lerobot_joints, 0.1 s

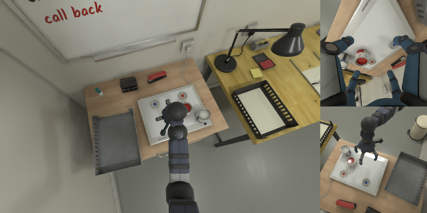R joints 18 19 91 -2 -96 -13, 446 -143 194, 23 -8 -97, 97 -4 24, 122, tips 0 -69 147, 69 0 147, 0 69 146, -69 0 146. Torso joints 518. Camera 253 -18 902, 34 -11 -93, -32 -95 0
{"j1.pos": 18.0, "j2.pos": 19.3, "j3.pos": 90.9, "j4.pos": -1.9, "j5.pos": -96.0, "j6.pos": -13.4, "grip.pos": 81, "thumb_x.pos": 0.0, "thumb_y.pos": -69.1, "thumb_z.pos": 146.6, "index_x.pos": 68.8, "index_y.pos": 0.0, "index_z.pos": 146.5, "middle_x.pos": 0.0, "middle_y.pos": 68.9, "middle_z.pos": 146.3, "ring_x.pos": -68.9, "ring_y.pos": 0.0, "ring_z.pos": 146.3, "t1.pos": 518.2}

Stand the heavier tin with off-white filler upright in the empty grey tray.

{"j1.pos": 20.6, "j2.pos": 18.0, "j3.pos": 91.1, "j4.pos": -3.3, "j5.pos": -92.4, "j6.pos": 2.9, "grip.pos": 81, "thumb_x.pos": 0.0, "thumb_y.pos": -68.6, "thumb_z.pos": 146.6, "index_x.pos": 69.0, "index_y.pos": 0.0, "index_z.pos": 146.3, "middle_x.pos": 0.0, "middle_y.pos": 69.1, "middle_z.pos": 146.3, "ring_x.pos": -69.0, "ring_y.pos": 0.0, "ring_z.pos": 146.3, "t1.pos": 518.2}
